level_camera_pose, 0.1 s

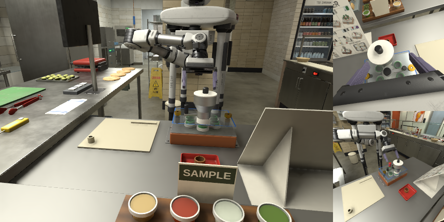R 132 193 798, -8 70 -71, -99 0 11, 110. Base. Camera 418, 0 36 93, 100 -1 0
R533548450492570429401500511110 B500500500

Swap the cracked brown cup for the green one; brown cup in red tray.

R522544453492571430401500511110
